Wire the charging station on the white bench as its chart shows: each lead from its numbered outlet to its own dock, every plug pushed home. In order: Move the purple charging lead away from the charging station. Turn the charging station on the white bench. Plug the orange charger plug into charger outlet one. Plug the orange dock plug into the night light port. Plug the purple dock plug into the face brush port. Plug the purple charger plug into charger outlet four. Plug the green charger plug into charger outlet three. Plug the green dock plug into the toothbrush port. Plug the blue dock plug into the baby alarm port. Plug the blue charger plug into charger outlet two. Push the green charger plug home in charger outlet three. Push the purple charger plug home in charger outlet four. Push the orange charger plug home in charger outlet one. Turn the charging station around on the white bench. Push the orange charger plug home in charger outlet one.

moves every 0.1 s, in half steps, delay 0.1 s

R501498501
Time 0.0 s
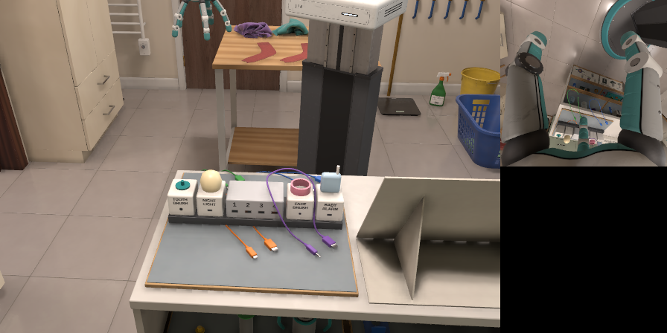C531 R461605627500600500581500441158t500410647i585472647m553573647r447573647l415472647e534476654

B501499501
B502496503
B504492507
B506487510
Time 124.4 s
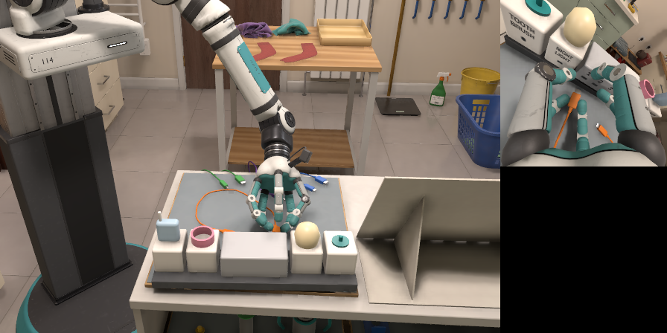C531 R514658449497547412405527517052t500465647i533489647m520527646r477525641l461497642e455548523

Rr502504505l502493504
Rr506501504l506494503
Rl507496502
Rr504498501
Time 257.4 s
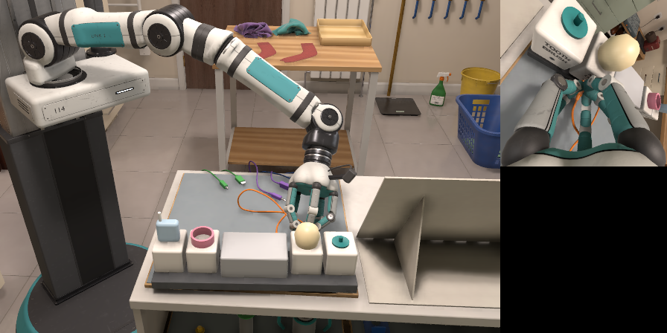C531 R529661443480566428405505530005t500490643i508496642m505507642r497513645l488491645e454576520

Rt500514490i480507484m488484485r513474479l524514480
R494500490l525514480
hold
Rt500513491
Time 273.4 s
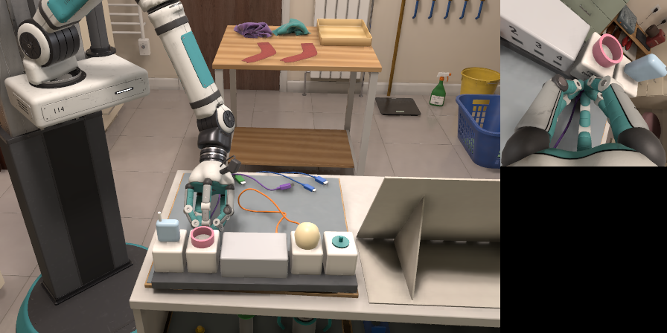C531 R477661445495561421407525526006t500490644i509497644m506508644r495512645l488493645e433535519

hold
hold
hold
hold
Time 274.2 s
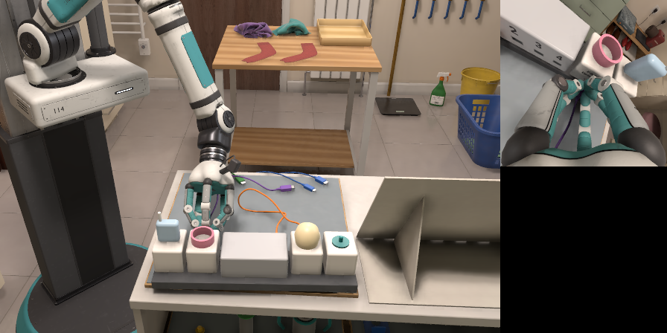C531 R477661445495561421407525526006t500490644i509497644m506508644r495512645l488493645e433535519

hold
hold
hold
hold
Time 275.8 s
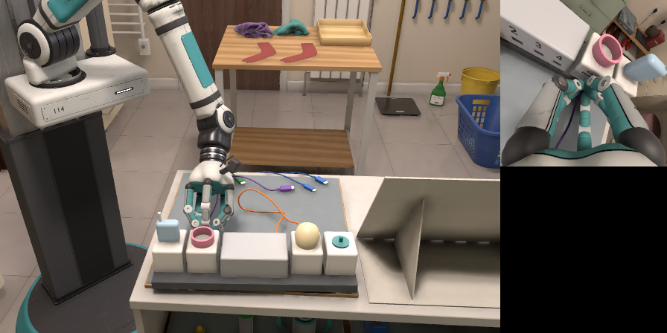C531 R477661445495561421407525526006t500490644i509497644m506508644r495512645l488493645e433535519

hold
R498498496m490486488r510480486l518510487
hold
R496498495
hold
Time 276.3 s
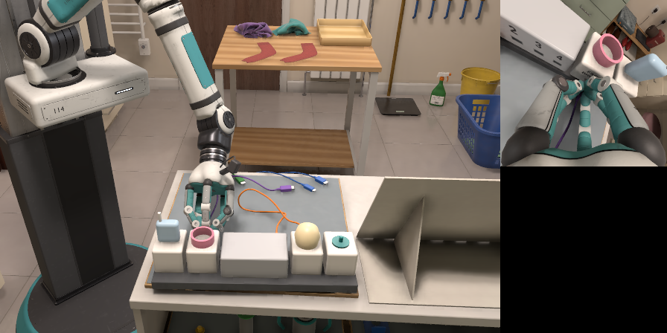C531 R477661445495561421407525526004t500491644i508497644m505507643r495512645l489493644e433535518

hold
R498498496
hold
hold
hold
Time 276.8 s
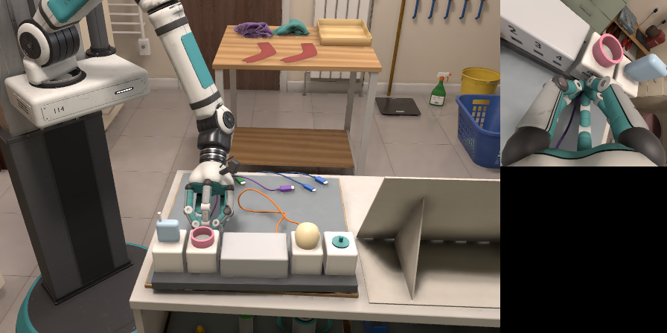C531 R477661445495561421407525526004t500491644i508497644m505507643r495512645l489493644e433535518

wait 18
Rt500514491i480507485m488483485r512477483l521511484
R497500493t500516489i477508481m486481482r514475479l524512481
R498500492t500516488i476508480m486480481r514474478l525512480
R496500491
R497500489
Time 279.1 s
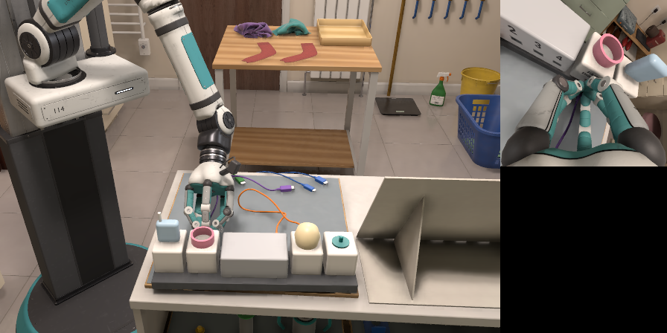C531 R477661445495561421407525526003t500492643i508497643m504506643r496512645l489493644e433535518

R497500489t500516489
R497500486
hold
hold
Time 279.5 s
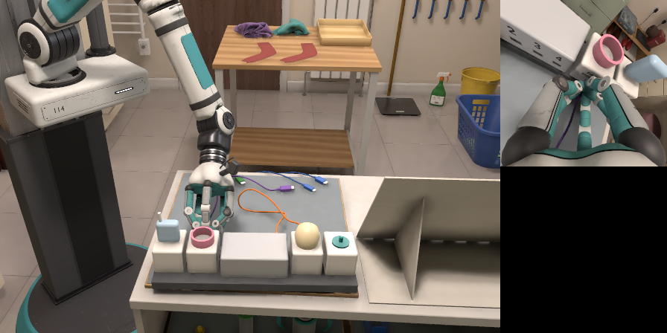C531 R477661445495561421407525526003t500492643i508497643m504506643r496512645l489493644e433535518

hold
R497500486t500518487i474509478m485479479r516472476l527513478
Rt500518486i473509477m485478478r516472475l527513477
R498500485
R496500484
hold
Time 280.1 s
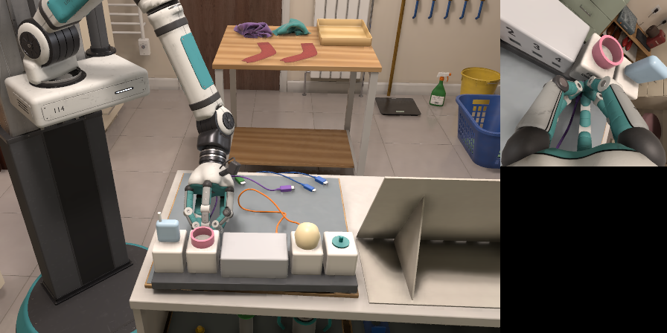C531 R477661444495561421407525526002t500492643i508497643m504506643r496512645l490493644e433536517

hold
R495500488
hold
hold
R495500492493500500500t500513491i479507484m488483485r512477482l522511484
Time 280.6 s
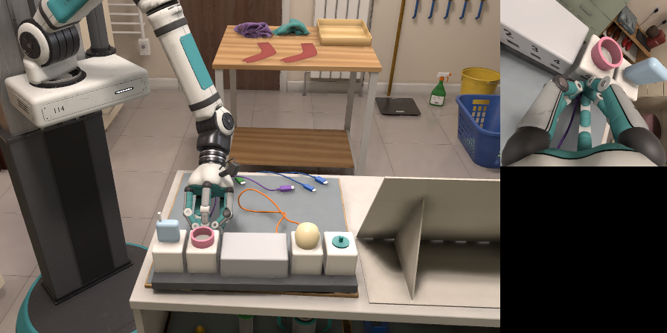C531 R477661443495562421407525526002t500492643i508497643m504506643r496512645l490493644e433535517

R496498495488500500500t500508495i485505490m492489491r508482488l515509490
R497498498486500501500t500505497i489503493m495492494r506485492l511508493
R497498498486500501500t500504498i492503495m496495496r504488494l508507495
Rt500503498i494502496m498496497r503490495l506506496
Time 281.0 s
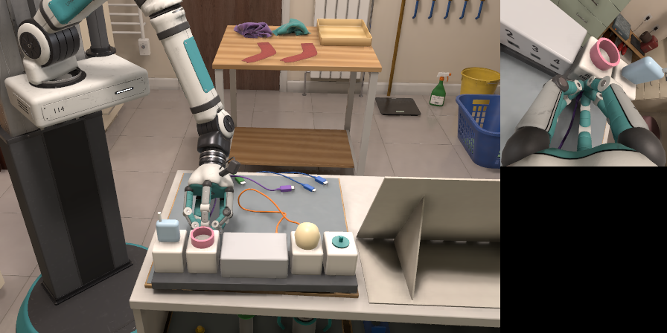C531 R477661444495555417407527523004t500491644i509497644m505507643r495513645l489493645e435537518

R497498501500500500500t500502499i496502498m498498499r502491496l505505497
Rm498497498
Ri495502497
hold
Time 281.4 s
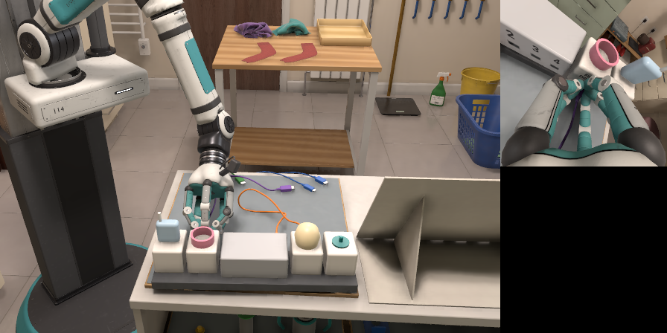C531 R477661444495554416406527523006t500489645i510496645m506508644r495513646l488493645e435537518

hold
Rt500502499i495502497m498497498r502491496l505505497
R498498503498500499500i497502498m499498499r501492497l504505498
R498498508497500498500t500501499i497501498m499499499r501493497l503505498
R498498508i498501499l503504498
Rt500501500m499499500r500493497l503504498
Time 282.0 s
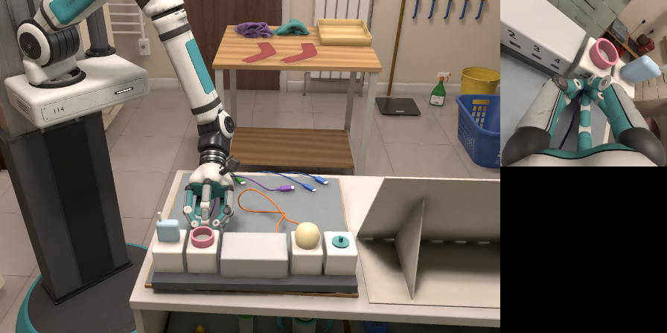C531 R477661444495553415407528523008t500489645i511496645m506508644r495514646l487493646e436538519

Rt500501500i498501499m499500500l502504498
Rr500494497
Rt500500499i498501499m499500499
R498496503t500497500i502500500m502503500r498497498l499503499
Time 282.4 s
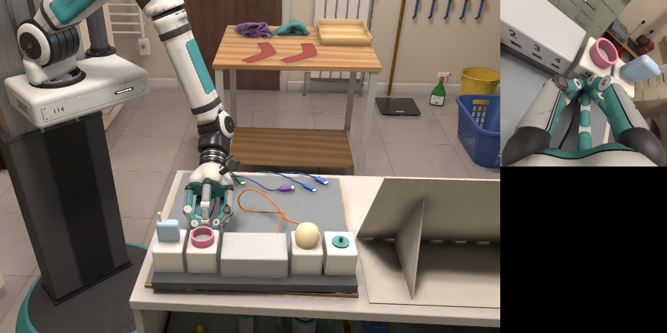C531 R477660445495553415407528523008t500489645i511496645m506508645r495514646l487493646e436538519

R497494505t500488501i510497501m507510502r493504500l491500501
R497492505t500483501i516495501m510515502r489509500l486498501
R496490507t500485501i515495502m509513502r489510501l486498501
R498486508r492508501
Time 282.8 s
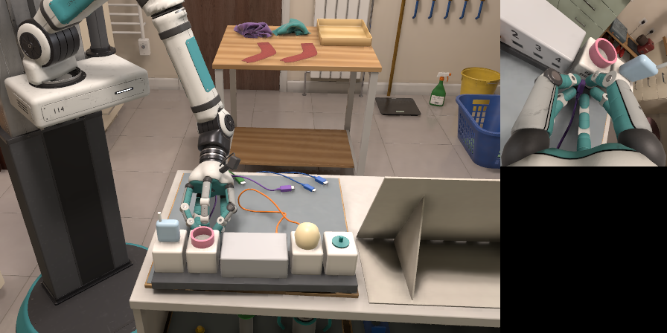C531 R477660445495553415407528523030t500476646i521493646m513518646r487519646l478492646e435537519

R498484511r496504500
R499482518i502499500r499501500l499500500
R498480522
R498474527
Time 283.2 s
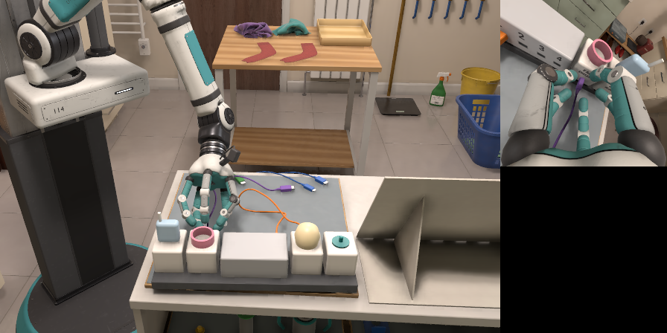C531 R477656449496553415407528522043t500470647i528491647m517524647r482524647l471491647e434534522

R498472531
R498480522
R498492508
hold
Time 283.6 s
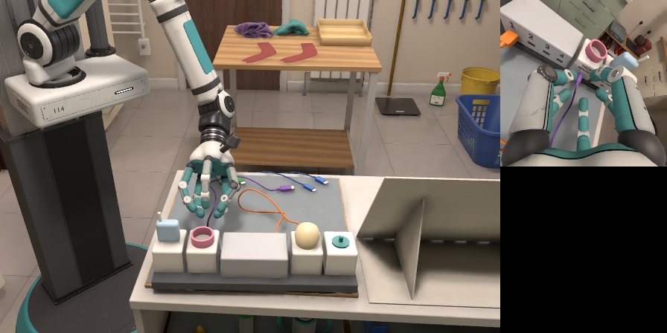C531 R477652454496553415407528522043t500470647i528490647m517524647r482524647l471491647e432530526

hold
R500494504500496500500
R504492509500490500500
R511492516499480497500
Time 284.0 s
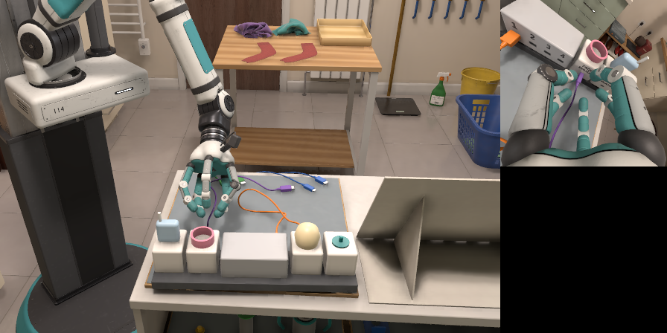C531 R478652454497553415406528521043t500470647i528490647m517524647r482524647l471491647e432530526

R521494524500468496500
R531498535503458495500
R535500542506452494500
R538504546509450493500
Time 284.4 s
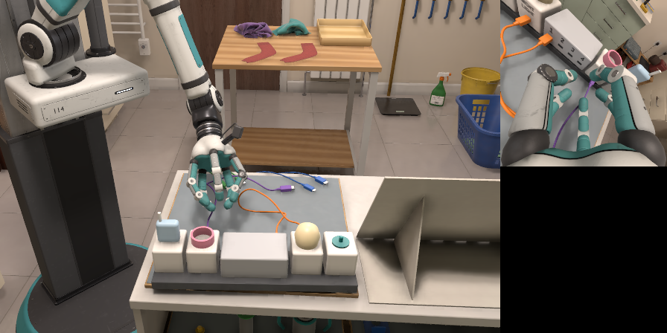C531 R484651460520554418405530497043t500470647i528490647m517524647r482524647l472491647e429527528

R538506546511450493500i501500500m501501500
R541506545515452495500
R541504545514454497500
R541504545514454499500
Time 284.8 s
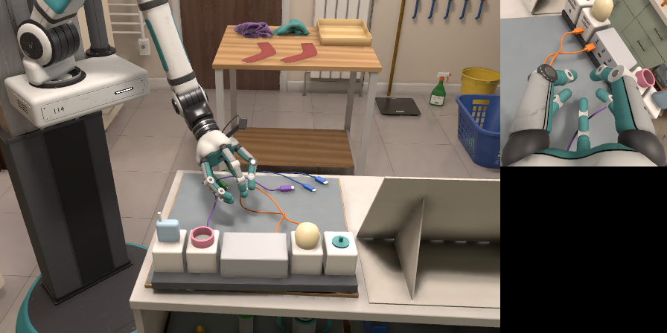C531 R494653471549559436413536466044t500470647i529490647m518525647r482524647l472491647e425523528

R542504546513456501500
R542502546512456503500
R543502544509456505500t500499500r500501500l499500500
R542502543507456509500
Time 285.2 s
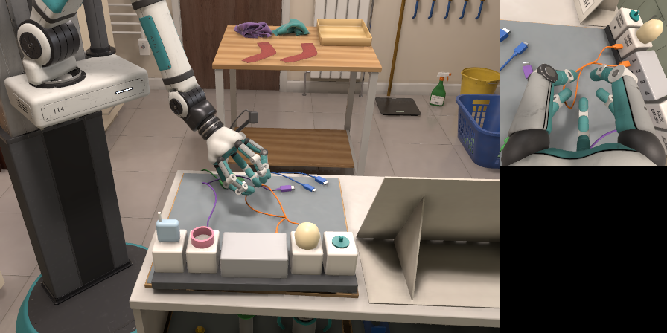C531 R504654482565565460427538443044t500470647i529490647m518525647r482524647l472491647e423522526

R543504544503456511500
R544504543499456513500
R544504543495458516500
R540508542491462515500
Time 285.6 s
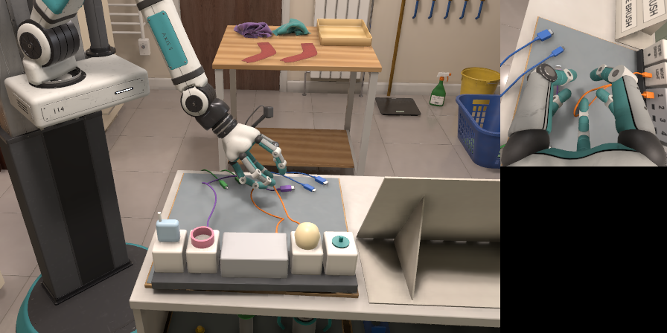C531 R514656492568571482446532422045t500469647i529490647m518525647r482525647l471491647e424523525

R535512539488464512500
R528516528490472508500
R518518517493482508500
R508516510
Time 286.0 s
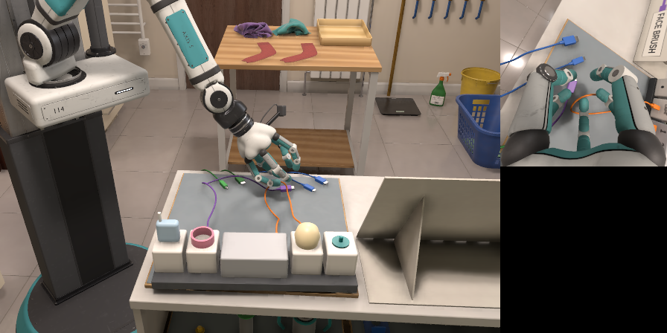C531 R522659499564576491463521410046t500469647i529490647m518525647r482525647l471491647e428526526

R501512503
R497506501
hold
R497498501500498500500
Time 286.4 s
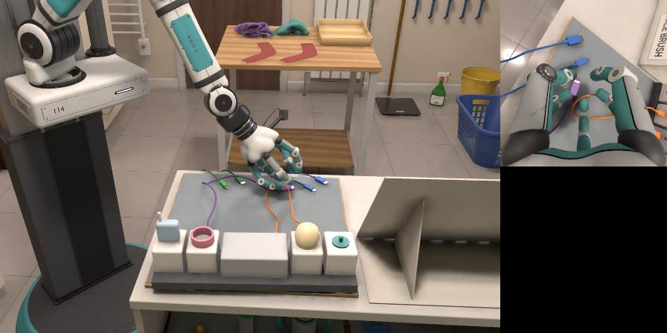C531 R522662500564577492464520409046t500469647i529490647m518525647r482525647l471491647e430528526

hold
hold
R494486494
R490476489
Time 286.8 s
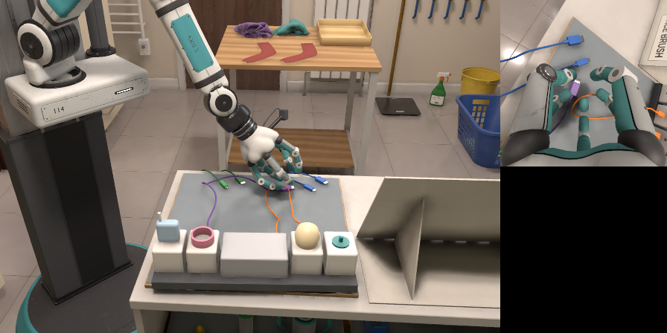C531 R522662500563577492465520409046t500469647i529490647m518525647r482525647l471491647e431528526

R491468492
R494468499
R498474503
R499484506
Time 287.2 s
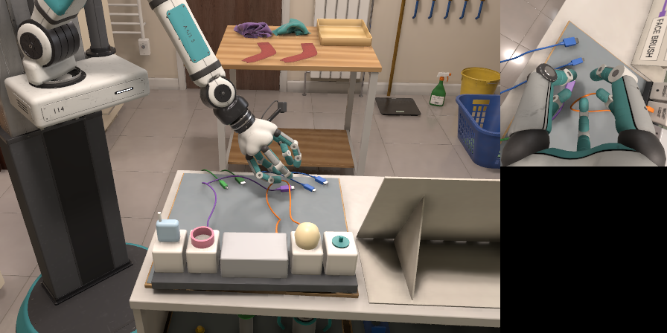C531 R521656499564577492465520408046t500469647i529490647m518525647r482525647l471491647e427525527

R498490503
hold
hold
hold
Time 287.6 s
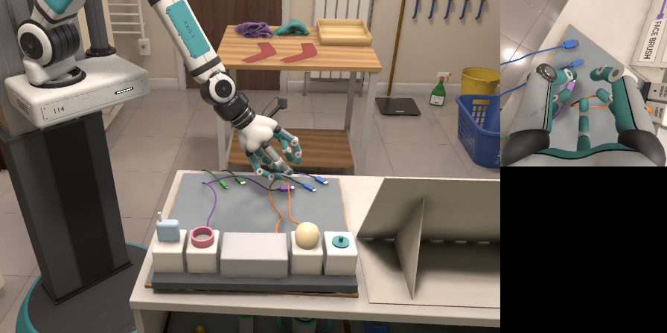C531 R521654499563577492465520408046t500469647i529490647m518525647r482525647l471491647e426524527

R498508520498492499500t500503500i497501500m498498500r501497500l503501500
R501518538498484499500t500503499i495502498m497495498r503495498l505501498
R504526533500480500500t500501500i499501500m499498500r501499500l501500500
R507530516501482498500t500501499i498501499m499498499r501498499l502500499
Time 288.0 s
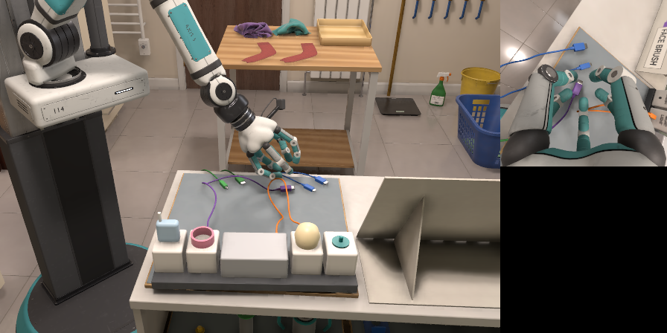C531 R522657504564577497472519406040t500471646i526491646m516522646r484522646l474492646e427525528

R506532501501488498500t500505499i494502498m496495498r504495498l506502498
R506526494t500501500i499500500m499499500r500499500l501500500
R501516487t500503499i495502498m496495498r503496498l505502498
R496510479t500498502i504499502m502503502r498503502l497499502
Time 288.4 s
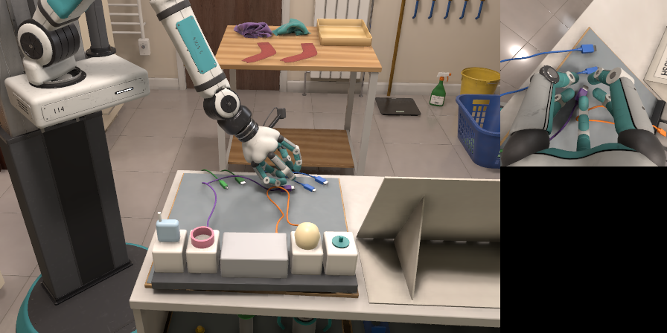C531 R524664505564577502479520404033t500474646i523493645m514520645r486519645l476492645e432530525

R497506482t500498501m502503501r497504502
R497510489r496505503l496499502
R497512493r497504502
R497512498t500502500i498500500m499499500r500500501l501500500
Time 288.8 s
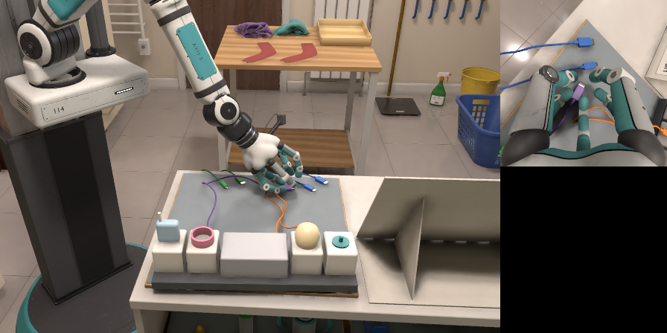C531 R524666501564576502479520404039t500472647i526492647m516522646r484522647l474492647e433532523

R496508500t500502499i497501499m498498499r502498499l503501499
R493504500t500505498i492502497m496494497r505493496l508503497
R491504499t500509496i488504494m493490495r507489494l512504494
R491504499t500507497i490503495m494492496r505491495l510504495
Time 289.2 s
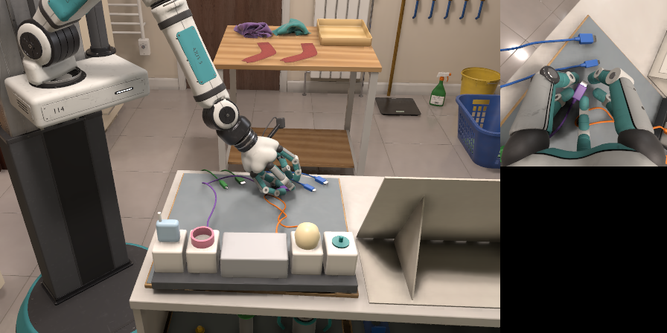C531 R523668501564576502479520404031t500475645i522493645m514519645r487520645l478492645e434533522

R493504500t500506497i491503496m495493496r505490495l510505495
R493502500t500504499i494502498m496495497r503490496l508507496
Rr502490496l508507496
Rt500503500i497501499m498497499
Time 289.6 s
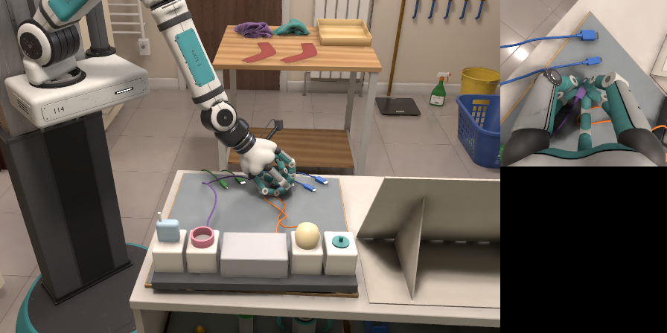C531 R522669501564576502479520404016t500483642i512496641m508511641r494517643l485490643e434534522

Rt500500501i501500501m500500501r499493499l504507499
Rt500501500i499501500m499498500r500491497l506508497
Rt500502499i497501499m498497499r501490496l508508496
Rt500503498i496502498m497496498r502489495l508509495
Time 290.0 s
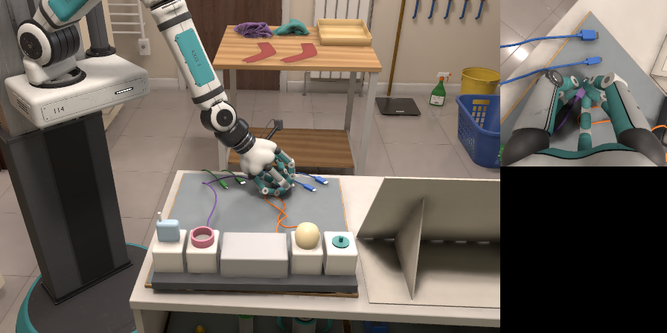C531 R522669501564576502479520404014t500484643i511496641m507510641r494517643l485490644e434534522

Rt500503499m497496498l508509495
Rr502489496
hold
Rt500502499i497501499m497496498r502488495l508509495
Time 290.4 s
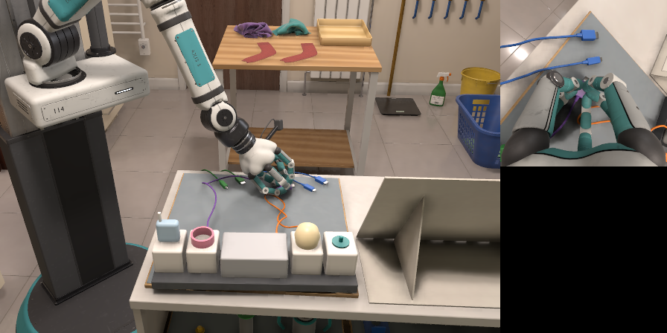C531 R522669501564576502479520404012t500486642i509497640m507510641r495516644l486490644e434534522

hold
Rt500503499
R497496501i497502498l509509495
R497490501m497496497
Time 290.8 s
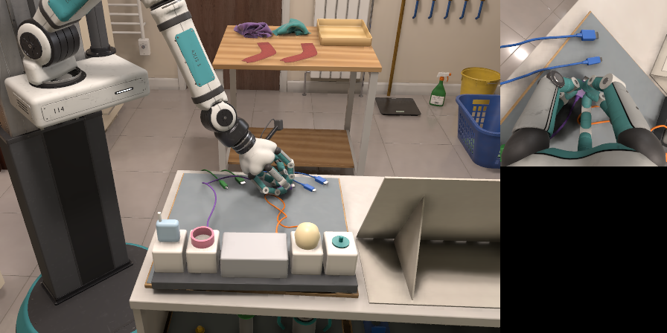C531 R522669501564576502479520404011t500487642i509496641m507509642r496516644l486490644e434534522

R496482500i496502498
R496472500t500503499m496495497r502488495
R497466501
R499474502l509510494
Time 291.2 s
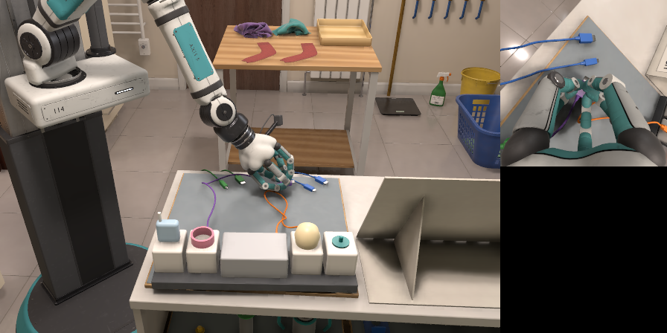C531 R522665501565576502479520404011t500487643i509497641m507509642r496516644l487489644e432531522

Rt500503498i496502498r502487494l510510494
R497498501t500504498
hold
R496496500
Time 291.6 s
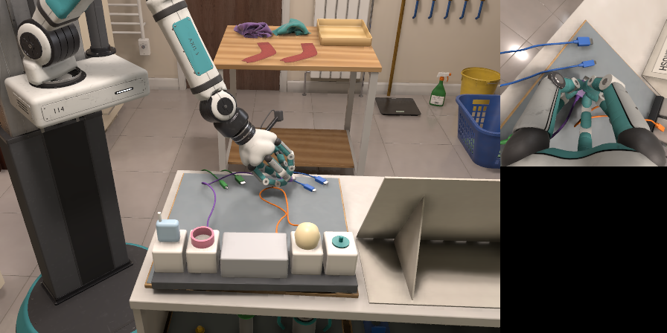C531 R522663501564576502479520404011t500487643i509497641m507509642r496516644l487490644e431530523

R496490500i495502498m496494497
R497480501
R497466498501502498500i495502497
R494454494503506499500m496494496
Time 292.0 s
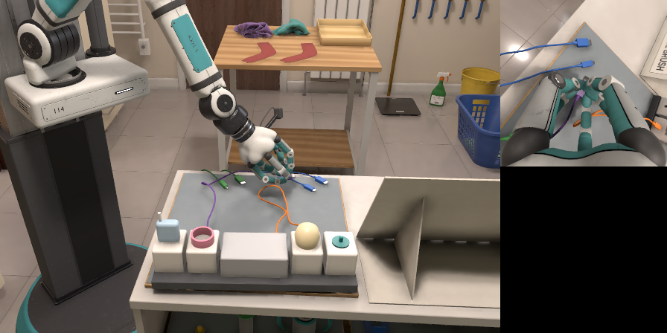C531 R522660501565576502479520404011t500487643i508497642m506509643r496516645l487490644e429528524

R489454487505512496500
R484462479507518492500
R478474471509526489500
R477484465510530487500
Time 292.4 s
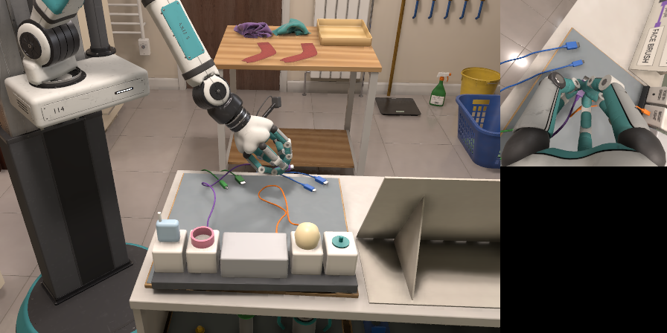C531 R520652498568574498470525408010t500487643i508497642m506509643r496516645l487490644e424523525

R476490462508532486500
R476494462505534487500
R475494464502536489500
R473494463501536491500
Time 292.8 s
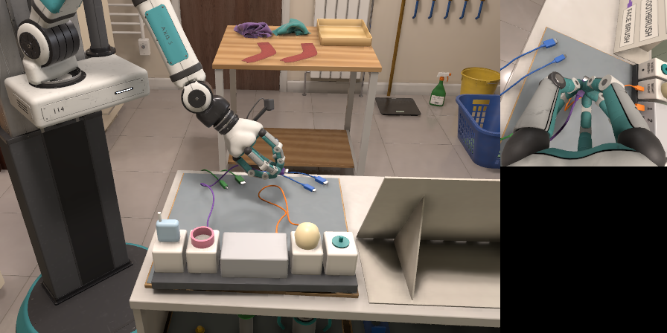C531 R515650489572568484451534420010t500487643i508497642m506509643r496516645l487490644e421522524

R474496461498536492500
R473498459495536492500
R472498460493534496500
R473498463494534499500
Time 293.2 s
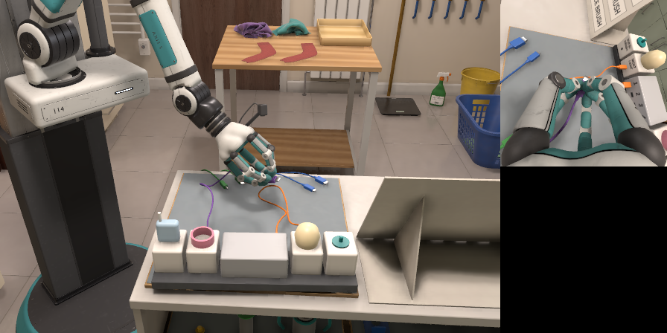C531 R510650480569563464433536434010t500487643i508497642m506509643r496516645l487490644e421521525

R478498463493536500500
R478498463493538500500
R476496462493538503500
R476496462495538504500
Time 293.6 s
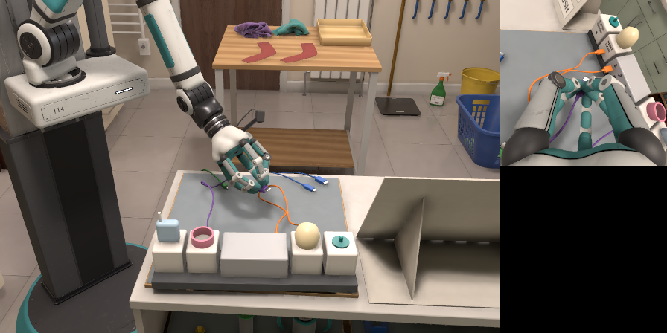C531 R504650471557561445418533453010t500487643i508497642m506509643r496516645l487490644e423522526

R478500463497538505500
R478504463497540505500
R476510462500542507500
R477516461504542509500
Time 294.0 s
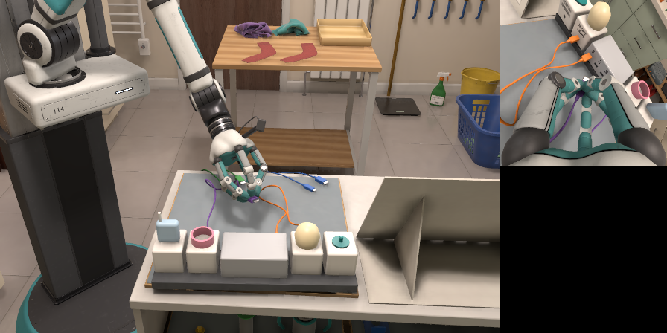C531 R499650462536562430407528478010t500487643i508497642m506509643r496516645l487490644e426524527

R477518461507542509500
R479520462510542506500
R480520463511538504500
R484520467512532503500
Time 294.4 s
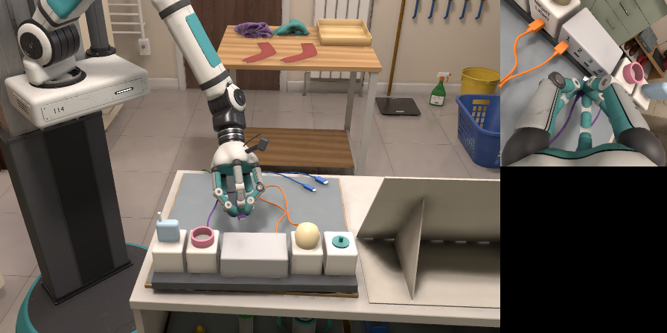C531 R494655454510568427403523509010t500487643i508497642m506509643r496516645l487490644e431530524

R488518474509522501500
R491516480504512500500
R492512486
R495506492
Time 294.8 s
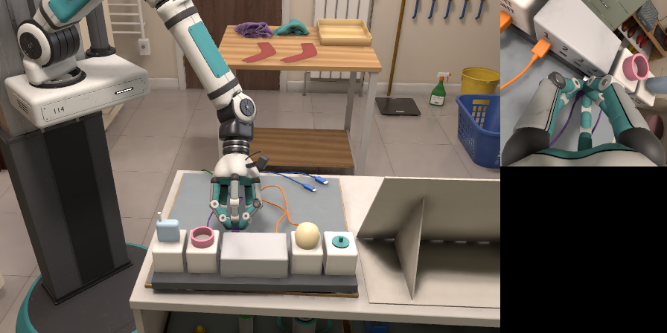C531 R492660448499572430405521524010t500487643i508497642m506509643r496516645l487490644e434535520

hold
R498498499501500498500
hold
hold
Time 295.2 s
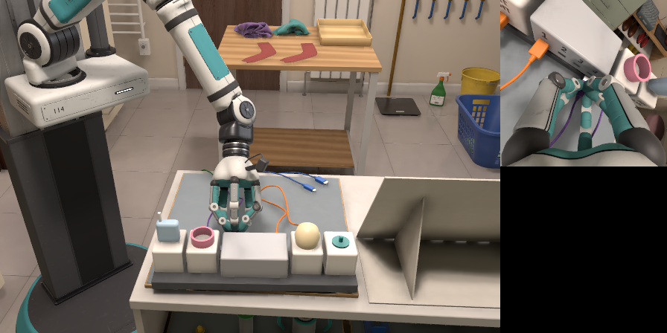C531 R492660448499572431405522524010t500487643i508497642m506509643r496516645l487490644e434536519

hold
R495502497502502501500
R494504494504504500500
R495502492
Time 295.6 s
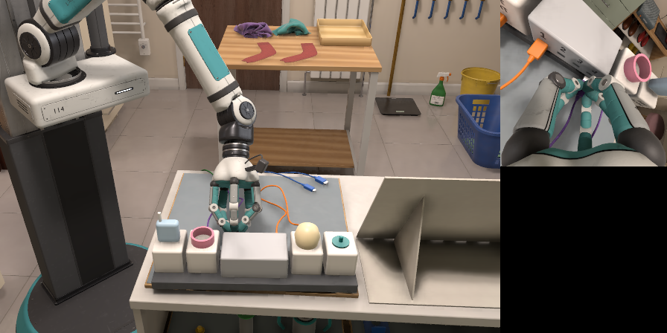C531 R491661447498573431405521525010t500487643i508497642m506509643r496516645l487490644e434536519

R497498493
R496498495
R498498496
R499498495
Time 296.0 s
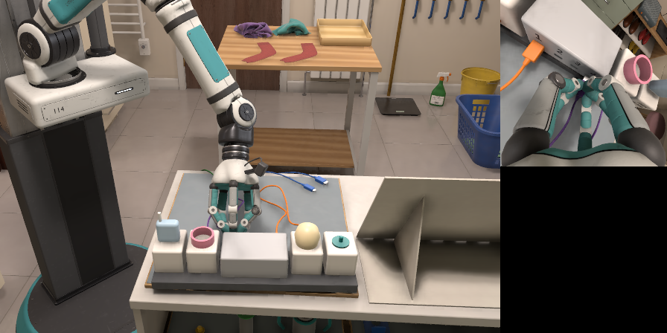C531 R491661446498573432406521526010t500487643i508497642m506509643r496516645l487490644e434536518

hold
hold
hold
R498496499
R498494499
